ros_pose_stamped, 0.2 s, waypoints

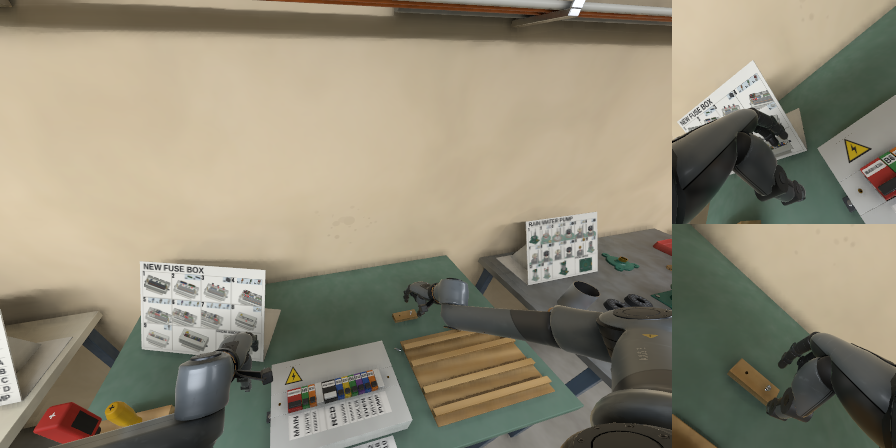R 561 -428 901, 0 0 -100, 100 6 0, 31, tips 17 14 124, 27 80 126, 6 44 75, -13 40 67. L 437 120 1023, 0 0 -100, -100 3 0, 70, tips 17 -4 124, 28 -90 125, 6 -90 125, -16 -90 121. Base. Head -14 34. Camera 136 -22 1616, 80 -20 -56, -25 -97 0
right_pose: {position: {x: 0.5608, y: -0.4280, z: 0.9012}, orientation: {x: 0.687, y: 0.727, z: 0.000, w: 0.001}}
right_gripper: {position: 0.0315}
right_thumb: {thumb_x: 0.0166, thumb_y: 0.0140, thumb_z: 0.1244}
right_index: {index_x: 0.0265, index_y: 0.0802, index_z: 0.1262}
right_middle: {middle_x: 0.0056, middle_y: 0.0438, middle_z: 0.0750}
right_ring: {ring_x: -0.0131, ring_y: 0.0404, ring_z: 0.0667}
left_pose: {position: {x: 0.4370, y: 0.1197, z: 1.0227}, orientation: {x: -0.696, y: 0.718, z: 0.001, w: 0.001}}
left_gripper: {position: 0.0698}
left_thumb: {thumb_x: 0.0169, thumb_y: -0.0036, thumb_z: 0.1240}
left_index: {index_x: 0.0275, index_y: -0.0900, index_z: 0.1247}
left_middle: {middle_x: 0.0056, middle_y: -0.0899, middle_z: 0.1246}
left_ring: {ring_x: -0.0165, ring_y: -0.0902, ring_z: 0.1214}
base: {forward: 0.0000, left: 0.0000, turn_left: 0.000}
head: {pan: -0.250, tilt: 0.599}

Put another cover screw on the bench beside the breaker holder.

right_pose: {position: {x: 0.5607, y: -0.4278, z: 0.9014}, orientation: {x: 0.687, y: 0.727, z: 0.000, w: 0.001}}
right_gripper: {position: 0.0645}
right_thumb: {thumb_x: 0.0166, thumb_y: -0.0120, thumb_z: 0.1224}
right_index: {index_x: 0.0285, index_y: 0.1022, index_z: 0.1252}
right_middle: {middle_x: 0.0056, middle_y: 0.0439, middle_z: 0.0744}
right_ring: {ring_x: -0.0132, ring_y: 0.0404, ring_z: 0.0664}
left_pose: {position: {x: 0.4368, y: 0.1198, z: 1.0228}, orientation: {x: -0.696, y: 0.718, z: 0.001, w: 0.001}}
left_gripper: {position: 0.0700}
left_thumb: {thumb_x: 0.0169, thumb_y: -0.0032, thumb_z: 0.1240}
left_index: {index_x: 0.0275, index_y: -0.0902, index_z: 0.1246}
left_middle: {middle_x: 0.0056, middle_y: -0.0896, middle_z: 0.1246}
left_ring: {ring_x: -0.0167, ring_y: -0.0900, ring_z: 0.1214}
head: {pan: -0.251, tilt: 0.598}
